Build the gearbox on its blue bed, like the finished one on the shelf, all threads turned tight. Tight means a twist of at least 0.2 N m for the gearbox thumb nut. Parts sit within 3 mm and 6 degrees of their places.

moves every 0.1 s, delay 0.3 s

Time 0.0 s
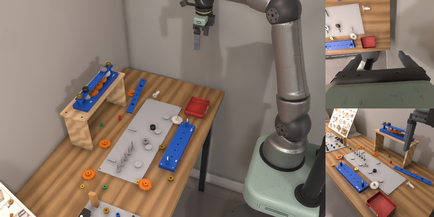C542 R531684551500600500540500592110e580613476

hold
R495504494
R487510485500499500500
R477517473500498500500
R468523463500498500460
R464527458500498500460
R463528456500497500460
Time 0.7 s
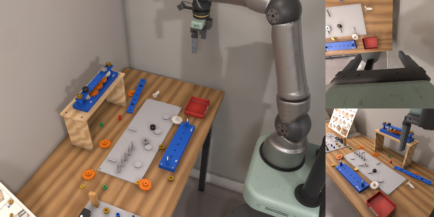C542 R527687546500600500539500592110e579613475

R463528456500497500460
R463528457500497500475
R463528457500497500500
R463528456
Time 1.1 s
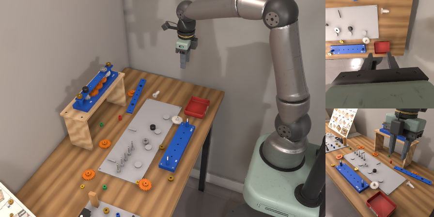C542 R511699528500600500536500593030e576612471

R463528456500498501500
R463528457500497501500
R463527457500497500500
R462528456499497500500
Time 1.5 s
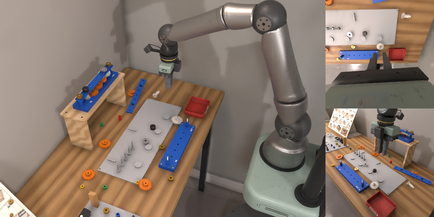C542 R492713506500600500532500595016e565616469

R462528456499497501500
R463528457500497501500
R464528458
R466528460500498500500
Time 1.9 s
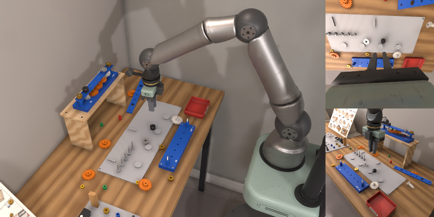C542 R477724489500600500528500596016e555620468

R474526469500498500500
R484523480
R492514491500499501500
R497506497
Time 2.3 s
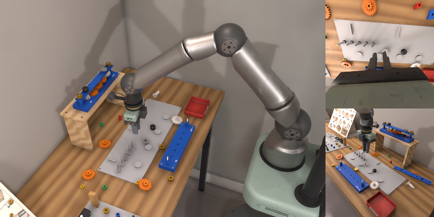C542 R460738470501600500524500597016e537632463

hold
hold
hold
hold
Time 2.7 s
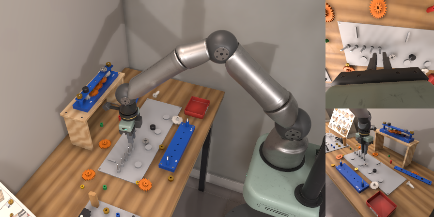C542 R458742467500600500523500597016e534634462

hold
R500503501
R499506501
R499510500
R499512500
R500513500
R500512500
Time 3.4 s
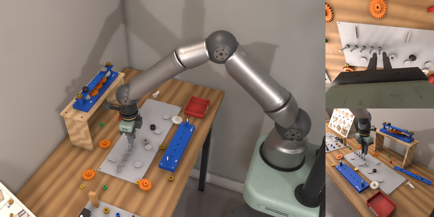C542 R458744467500600500523500597016e533635462

R500507500
hold
hold
R501500500500500500484
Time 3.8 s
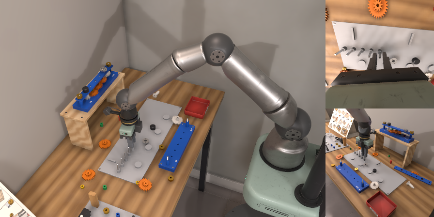C542 R458748467500600500523500597016e531637463

hold
R500500500
hold
hold
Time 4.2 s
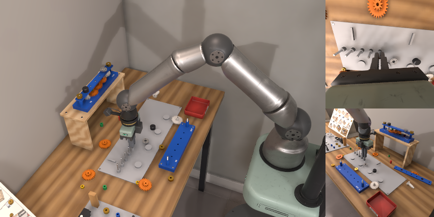C542 R458749467500600500523500597004e531637463

hold
R500492500
R502484501
R515481506
R530484512500499500500
R543489516500498500500
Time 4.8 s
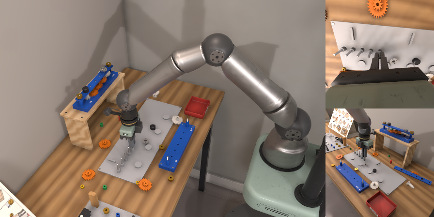C542 R458747467500600500523500597005e533635462

R553495519500497499500
R557498521500497499500
R557498521500497500500
R557499521500497500500
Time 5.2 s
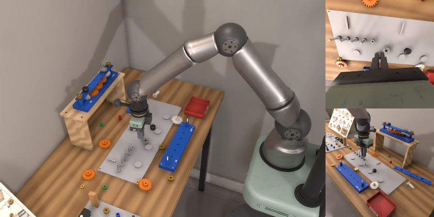C542 R470741472499600500522500598005e542628464

R555501520500497499500
R545507517500498499500
R533511512500498499500
R517511507
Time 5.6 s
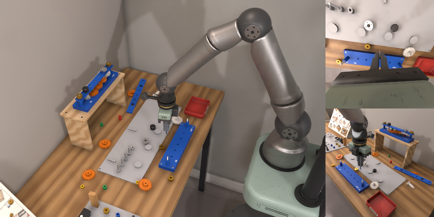C542 R499740482499600500516500599005e562616466

R505508502
R500504500
hold
hold
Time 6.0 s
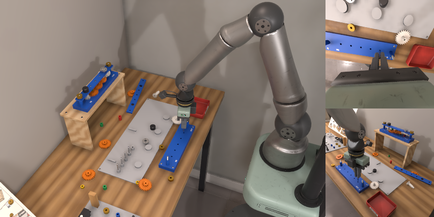C542 R511744486500600500514500599005e565615467

hold
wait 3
R500501500500502500500
R500502500499504500500
R500503500499508500500
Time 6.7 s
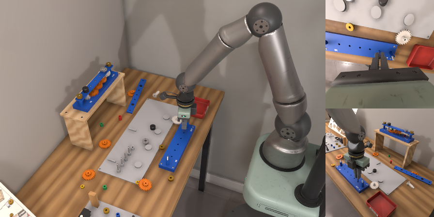C542 R511745486500600500514500599005e564616467

R500503500500513500500
R500503500500515500500
R500503500500514500500
R500503500500508500500
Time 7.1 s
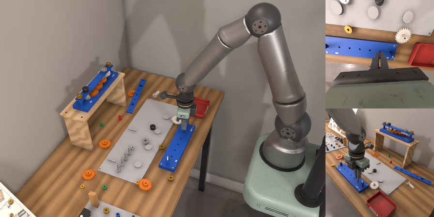C542 R511746486500600499524501597005e563616468

hold
hold
R500503500
R500506500501500500500
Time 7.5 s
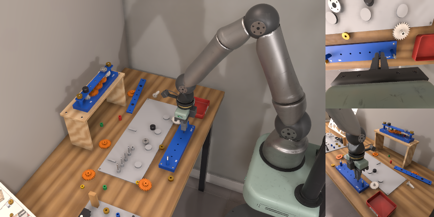C542 R511747486500600499539501592005e562616467

R500507500
R500507500
R500508500
R500509500
hold
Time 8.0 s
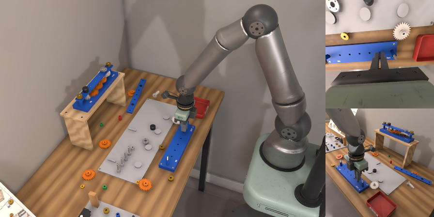C542 R511748486500600500539500592005e561617467

hold
R500503500
R500501500500500500510
R500500500
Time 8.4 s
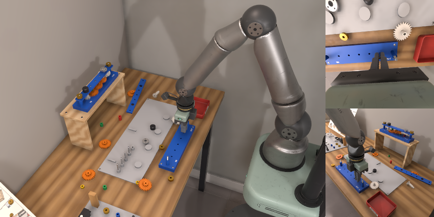C542 R511750486500600500539500592005e560617467

hold
hold
hold
hold
R500493500
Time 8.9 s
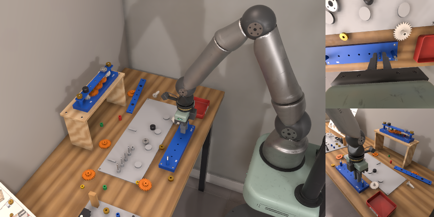C542 R511750486500600500539500592015e560617467

R500484500
R499473499
R494466498500501500500
R481465491500502500500
R467470484500503500500
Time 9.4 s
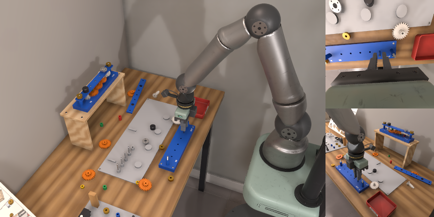C542 R511745486500600500539500592015e563616466

R456485480500504499500
R451499477499504499500
R448506476499505500500
R449507476500505501500
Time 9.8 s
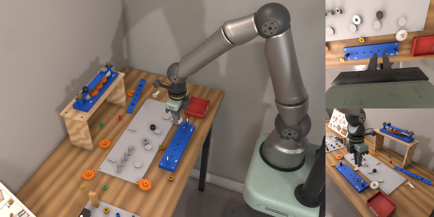C542 R497730480500600501543499590015e564614461

R449508475500504501500
R449508476500504501500
R452510478500504501500
R458513480500504500500
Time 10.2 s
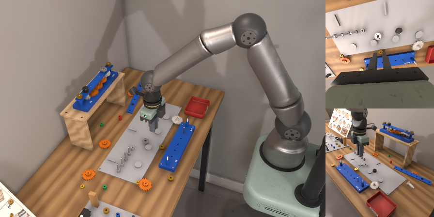C542 R477733471500600500549500587015e552620461

R471515486500503500500
R485514493
R495509498
R498503499500500501500
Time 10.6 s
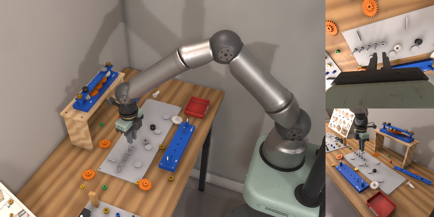C542 R457738461501600500554500584015e536632458

hold
hold
hold
hold
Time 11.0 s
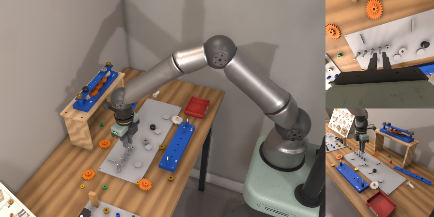C542 R455741460500600500554500584015e532635457

hold
R500505500
R500509500
R500512500e496505504
R501512500
R500513501
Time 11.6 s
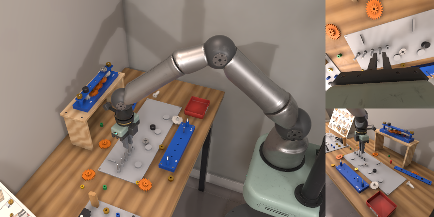C542 R455742460500600500554500584015e532635457

R500512501
R500507500
R500502500
hold
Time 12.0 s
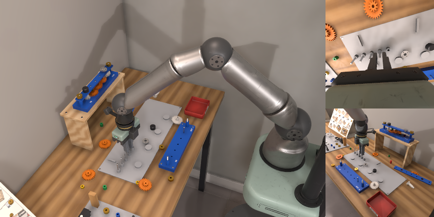C542 R455749460500600500554500584015e529638458

R500500500500500500485
hold
hold
hold
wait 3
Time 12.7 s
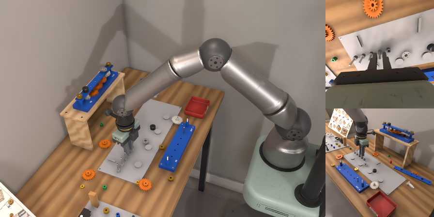C542 R455749460500600500554500584015e529639458

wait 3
R500492500
R502484501
R515481506500501500500
R530484511500502500500
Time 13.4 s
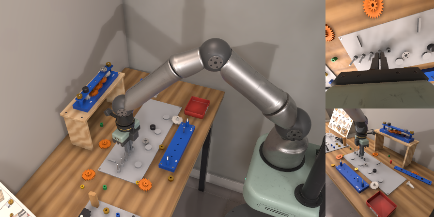C542 R455749460500600500554500584004e530638458

R543489516500502500500
R552495518500502499500
R556498520500503499500
R557499520500503500500
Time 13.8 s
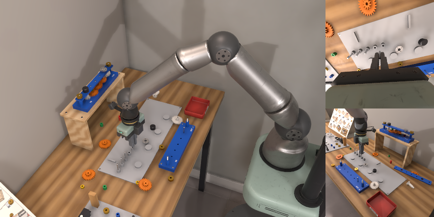C542 R462742463499600500556500583005e536631459

R557500520500503500500
R554501519500503499500
R545506515500502499500
R533511511500502499500
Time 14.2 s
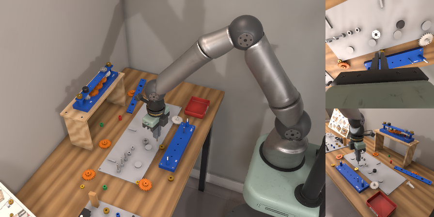C542 R486741471499600500559500581005e552620460

R517511506
R505507502
R500504501
hold
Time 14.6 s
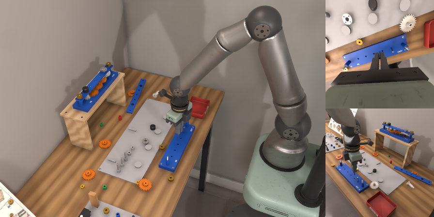C542 R506743478500600500562500579005e562615462

hold
hold
hold
hold
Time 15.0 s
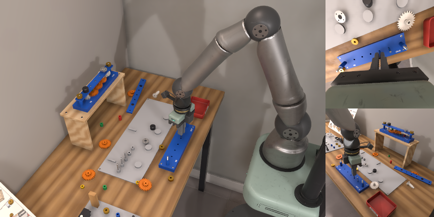C542 R507745479500600500562500578005e561616462

hold
R500501500499498500500
R500502500499496500500
R500503500499492500500
R500503500500487500500
R500503500500485501500
R500503500500486501500
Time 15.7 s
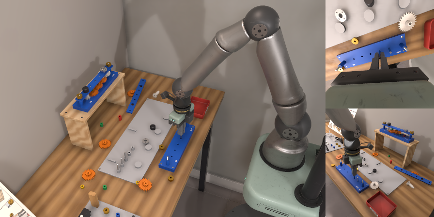C542 R507746479500600499558501581005e561616463

R500503500500492500500
hold
R500501500500499500500
hold
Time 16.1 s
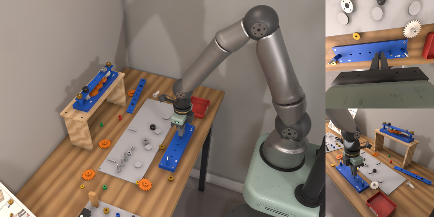C542 R507747479500600499540501592005e561617465

hold
R500503500501500500500
R500505500
R500506500501501500500
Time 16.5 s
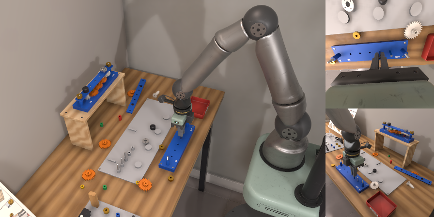C542 R507747479500600499539501592005e561617465

R500507500
R500508500
R500509500
R500507500
